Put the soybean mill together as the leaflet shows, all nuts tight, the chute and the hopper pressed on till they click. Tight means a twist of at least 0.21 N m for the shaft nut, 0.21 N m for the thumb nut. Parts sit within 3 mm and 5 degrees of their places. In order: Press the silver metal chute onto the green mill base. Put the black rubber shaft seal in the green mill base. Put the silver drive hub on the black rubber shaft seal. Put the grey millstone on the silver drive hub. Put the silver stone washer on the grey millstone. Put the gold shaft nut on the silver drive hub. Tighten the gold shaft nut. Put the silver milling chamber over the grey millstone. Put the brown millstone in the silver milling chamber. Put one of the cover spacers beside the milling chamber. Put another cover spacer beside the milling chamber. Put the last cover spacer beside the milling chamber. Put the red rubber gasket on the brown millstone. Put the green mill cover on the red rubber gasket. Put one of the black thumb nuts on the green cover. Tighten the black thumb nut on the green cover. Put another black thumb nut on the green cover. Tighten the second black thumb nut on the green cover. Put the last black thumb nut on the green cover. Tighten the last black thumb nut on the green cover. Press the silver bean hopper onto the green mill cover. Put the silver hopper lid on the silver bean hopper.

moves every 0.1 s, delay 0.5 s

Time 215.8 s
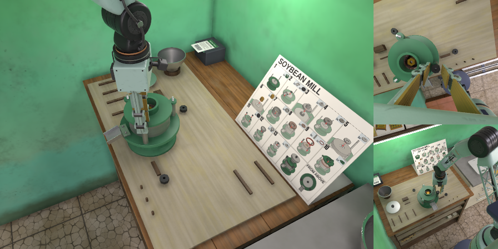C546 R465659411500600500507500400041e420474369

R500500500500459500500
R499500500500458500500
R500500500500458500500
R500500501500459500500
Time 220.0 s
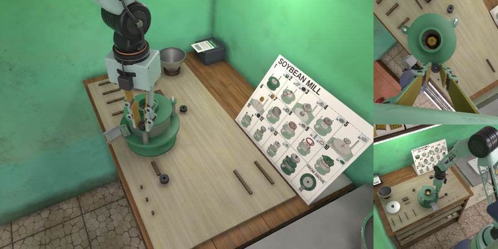C546 R465659411500600500591500459030e420474369

R500501500500542500500
R500501500500542500500
R501501500500543500500
R501501500500543500500
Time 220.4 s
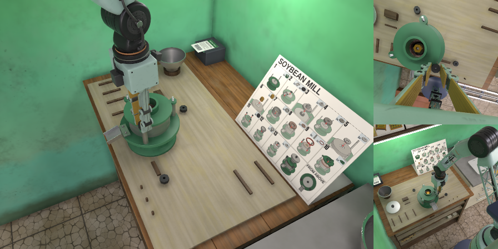C546 R465659411500600500550500413030e420474369

R501501500500542500500
R500501500500542500500
R500501500500542500500
R500501500500542500500
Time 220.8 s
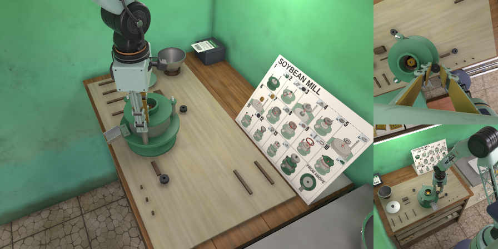C546 R465659411500600500490500401030e420474369

R500501500500542500500
R500501500500542500500
R500501500500542500500
R500501500500542500500
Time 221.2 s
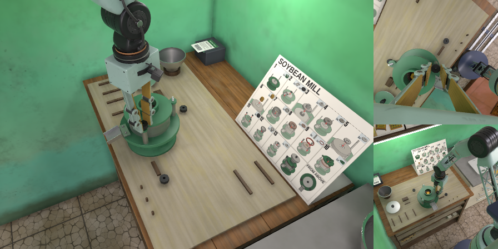C546 R465659411500600500433500426030e420474369

R500501500500542500500
R500501500500542500500
R500501500501540500515
R501501500501526500510
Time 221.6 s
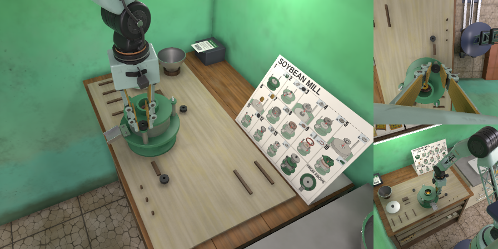C546 R465659411500600500402500479030e420474370

R501501500500510500500
hold
R499500500500500500500
hold
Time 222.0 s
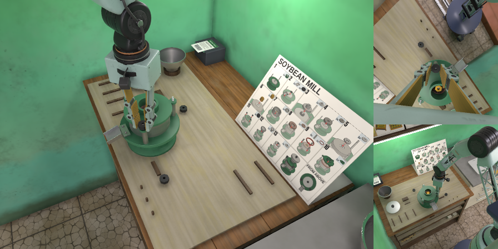C546 R466659411500600500408500540030e420474370

R500500500
hold
hold
R500500500500483500500
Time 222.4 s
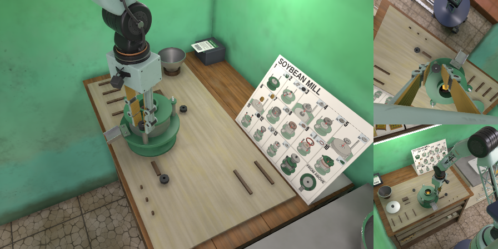C546 R466660411500600500420500560040e420474370

R500500500500466500500
R500500500500459500500
R500500500500459500500
R500500500500459500500
R500500500500459500500
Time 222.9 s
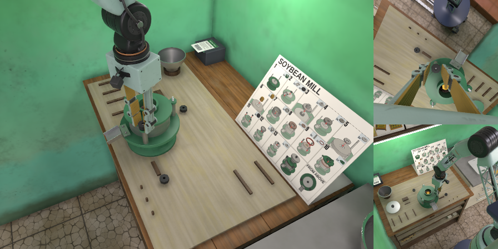C546 R466660411500600500419500559040e420474369

R500500500500458500500
R500499500500458500500
R500499500500458500500
R500500500500458500500
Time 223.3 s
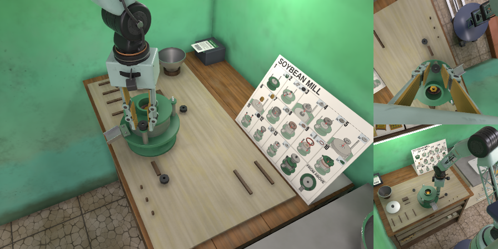C546 R466660411500600500400500503040e420474369

R500500501500459500500
R500500501500459500500
R500500500500459500500
R500500500500459500500
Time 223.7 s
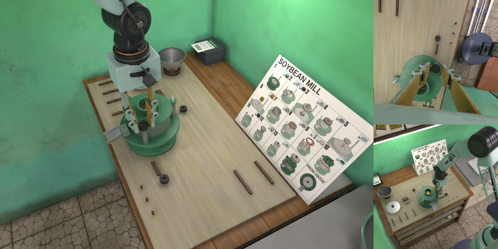C546 R466659411500600500417500444040e420474369

R500500500500458500500
R500499500500458500500
R500500500500459500500
R500500500500459500500
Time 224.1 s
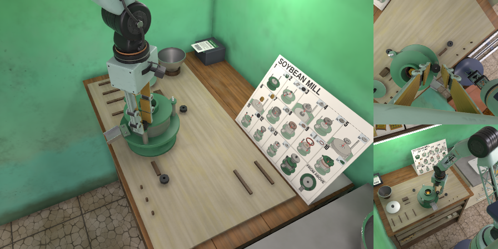C546 R465659411500600500464500407040e420474369

R499500500500459500500
R500500500500458500500
R500500500500458500500
R500500500500459500500
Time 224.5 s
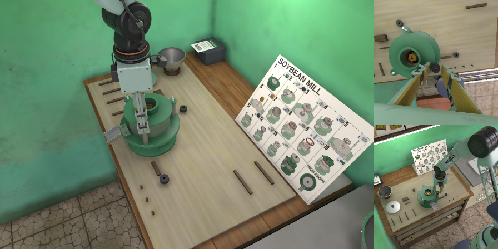C546 R465659411500600500525500403040e420474369

R500500500500460499500
R500500500500460499500
R500500500500459500500
R500500500500459500500
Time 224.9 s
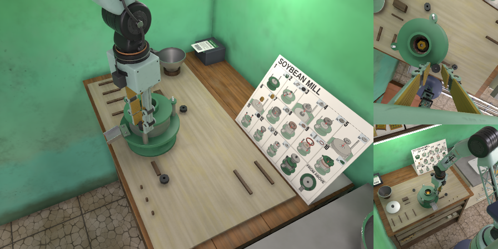C546 R465659411500600500576500435040e420474369

R500501500500459500500
R500501500500458500500
R500500500500458500500
R500500499500459500500
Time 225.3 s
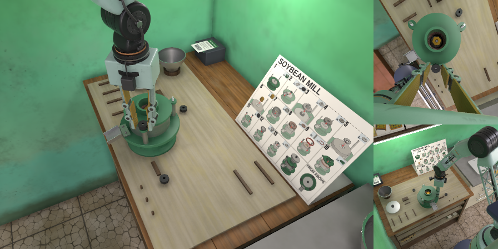C546 R465659411500600500599500490040e420474369

R500500500500460500500
R501500500500460500500
R500500500500459500500
R500500500500459500500
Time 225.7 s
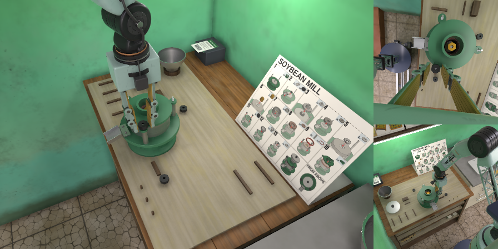C546 R466660411500600500587500550040e420474369

R500500500500460500500
R500500500500463500475
R500500499500477500500
hold
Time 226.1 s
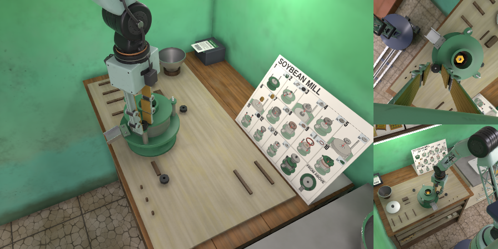C546 R466660411500600500543500590040e420474369

R500500500500499500500
hold
hold
hold
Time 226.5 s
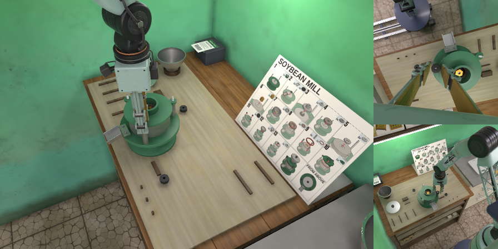C546 R466660411500600500489500599040e420474369

hold
R500500500500517500500
R500500500500534500500
R500500500500541500500
R500500500500541500500
R500499500499540500500
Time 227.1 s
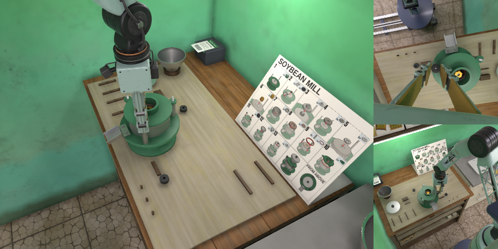C546 R466660411500600500486500599030e420474369

R500499500499540500500
R500500500500541500500
R500500500501541500500
R500500500501541500500
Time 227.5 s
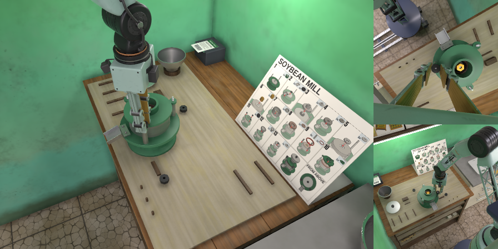C546 R466660411500600500525500597030e420474369

R500499500500541500500
R500499500499541500500
R500500500500541500500
R500500500500541500500
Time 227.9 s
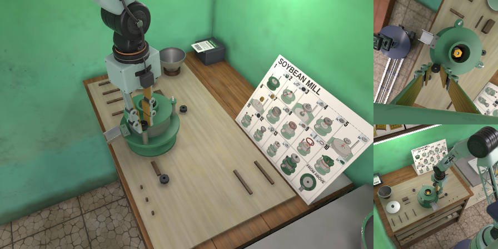C546 R466660411500600499575500566030e420474370

R501500500501541500500
R500500500500541500500
R500500500500541500500
R500500500500540500500
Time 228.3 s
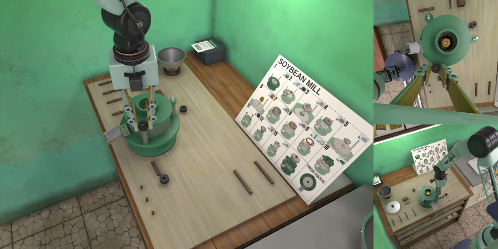C546 R465660411500600500599500511030e420474370

R500500500500540500500
R500500500500541500500
R501500500500541500500
R501500500500541500500
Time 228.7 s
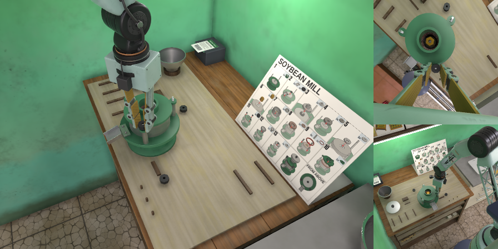C546 R465660411500600500588500452030e420474370

R501499500500541500500
R501499500500541500500
R501499500500541500500
R501499500500540500500
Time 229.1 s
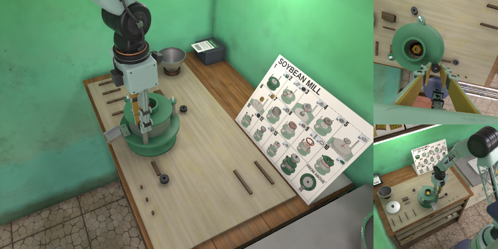C546 R465660411500600500545500411030e420474370

R501499500500540500500
R501499500500541500500
R501500500500541500500
R500500500500541500500
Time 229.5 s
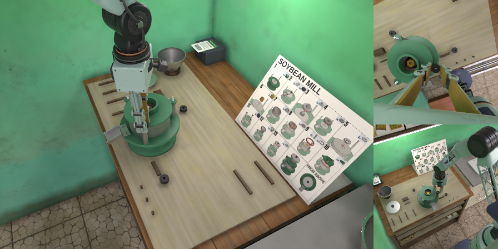C546 R465660411500600500486500401030e421474370

R500500500500541500500
R500500500500541500500
R501500500500540500500
R501500500500540500500
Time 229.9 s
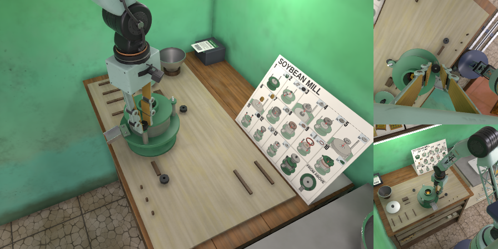C546 R465660411500600500433500426030e421474370

R501500500500541500500
R500500500500541500500
R500500500500540500514
R500500500500530500510
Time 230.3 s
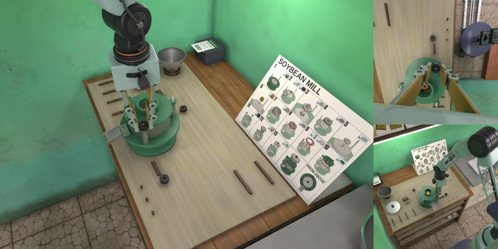C546 R465660411500600500402500478030e421474369

R500500500500515500500
R500500500500504500500
hold
hold
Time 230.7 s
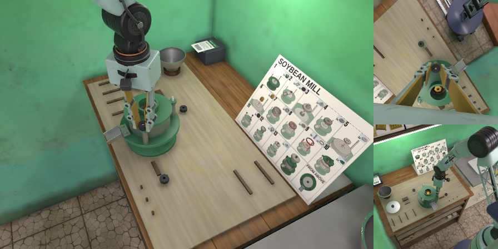C546 R466660411500600500407500537030e420474370

R500500500500500500500
hold
hold
R500500500500483500500
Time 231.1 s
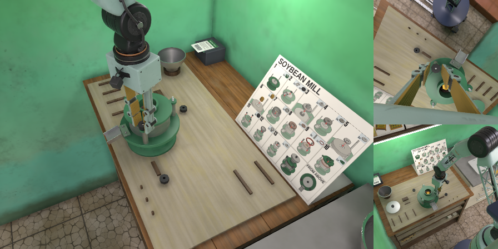C546 R466660411500600500421500562041e421474369

R500500500500467500500
R500500500500459500500
R500500500500459500500
R500500500500459500500
R500500500500459500500
R500500500500458500500
R500500500500458500500
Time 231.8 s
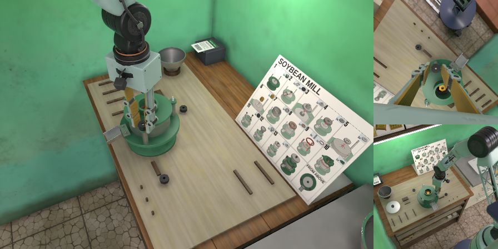C546 R466660411500600500409500542040e420474370

R500500500500458500500
R500500500500458500500
R500500500500458500500
R500500500500458500500
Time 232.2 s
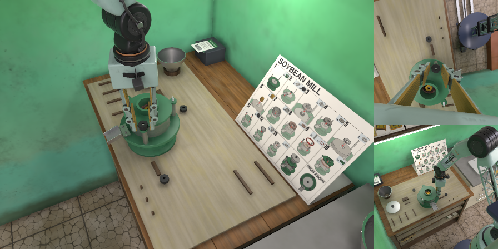C546 R466660411500600500402500482040e421474370

R500500500500458500500
R500500500500458500500
R500500500500459500500
R500500500500459500500
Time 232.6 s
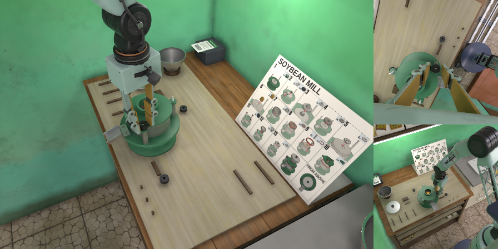C546 R465660411500600500431500428040e421474369

R500499500500459500500
R500499500500459500500
R500500500500459500500
R500501500500459500500
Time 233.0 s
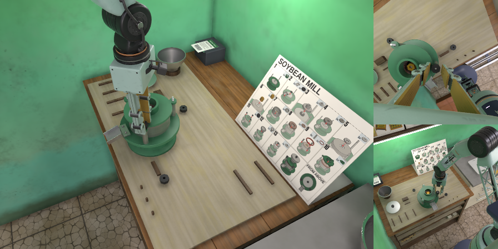C546 R465660411500600500486500401040e421474370

R500500500500459500500
R500500499500458500500
R500500500500458499500
R500500500500459500500
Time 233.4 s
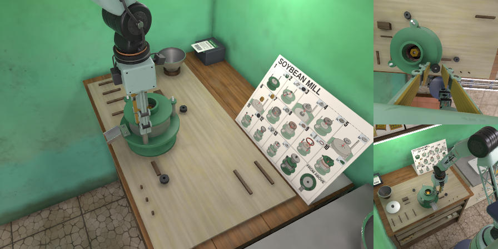C546 R465660411500600500545500411040e420474369

R500500500500459500500
R501500500500460500500
R500500500500460500500
R500500500500459500500
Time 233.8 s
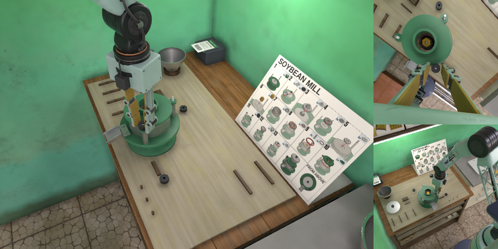C546 R465660410500600500588500453040e421474369

R500500500500459500500
R500500500500458500500
R500500500500466500475
R500500500500481500500
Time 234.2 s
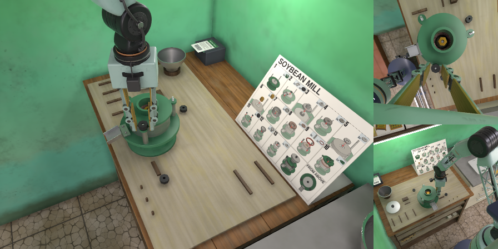C546 R466660410500600500599500512041e421474370

R500500501500494500500
hold
R500500500
hold
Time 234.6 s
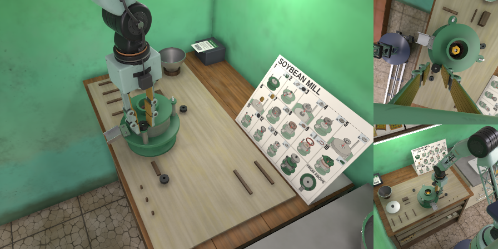C546 R466660410500600500574500567040e421474370

hold
hold
hold
R500500500500518500500
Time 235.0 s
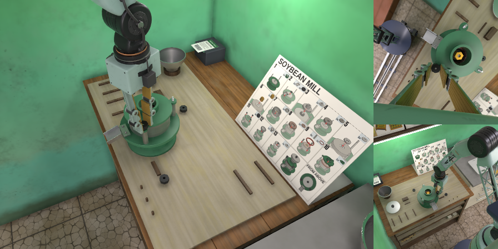C546 R466660411500600500561500579031e421474370

R500500500500535500500
R500500500500542500500
R500500500500542500500
R500500500500542500500
R500500500500542500500
R499501501500542500500
R499501500500542500500
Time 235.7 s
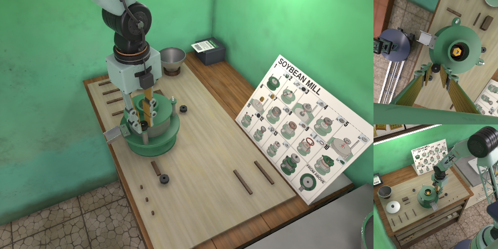C546 R466660410500600500579500561031e421474370

R500500500500542500500
R500500500500542500500
R500500500500543500500
R500500500500543500500
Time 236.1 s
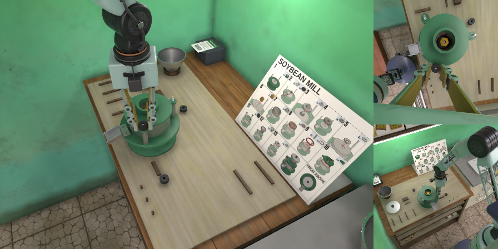C546 R466660410500600500600500503031e421474370

R500500500500542500500
R500500500500542500500
R500500500500542500500
R500500500500542500500
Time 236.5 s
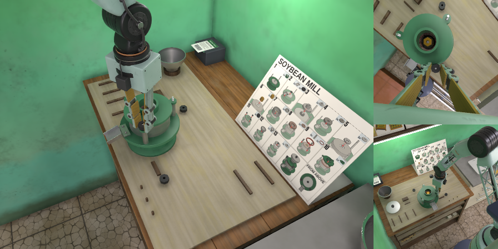C546 R465660410500600500583500444031e421474370

R500500500500542500500
R501500500500542500500
R501500500500542500500
R501500500500542500500
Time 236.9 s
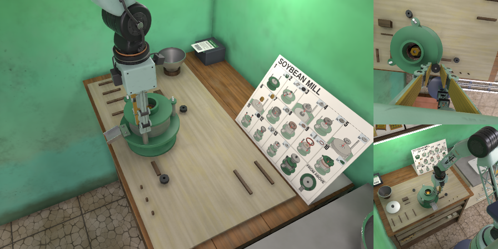C546 R465660411500600500534500406031e421474369

R500500500500542500500
R500500500500542500500
R500500500500542500500
R500500499500542500500
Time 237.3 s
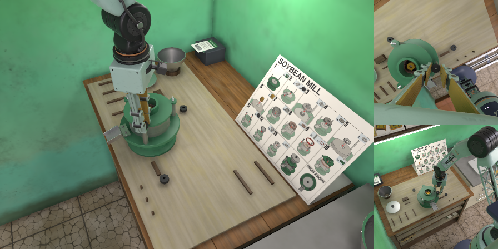C546 R465660411500600500473500404031e421474370

R500500499500542500500
R500500499500543500500
R500500499500543500500
R500500500500491500500
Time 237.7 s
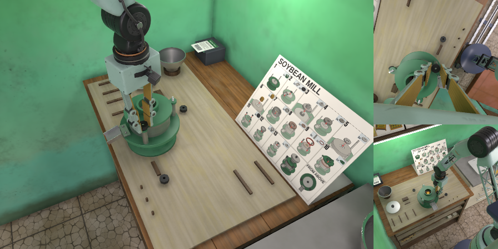C546 R465660411500600500422500438031e420474370

hold
hold
hold
hold
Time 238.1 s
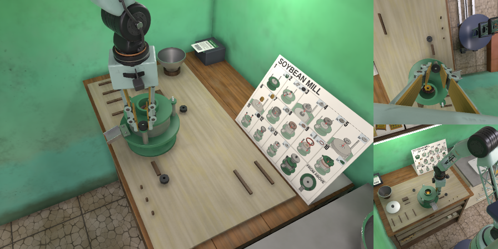C546 R465660411500600500400500494031e421474370

R500500500500505499500
R500500501500510499500
R500500501500508500500
hold
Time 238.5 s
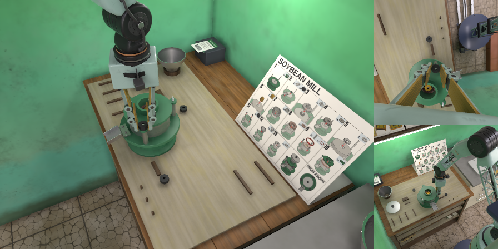C546 R466660411500600500401500487030e421474370

R500500500501500500500
hold
hold
R500500500500511500500
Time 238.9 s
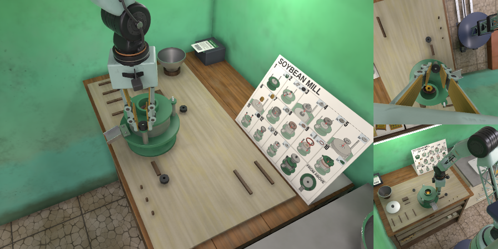C546 R465660411501600500400501494029e420474370

R500500500500519500500
R500500500500515500500
R500500500500506500500
hold
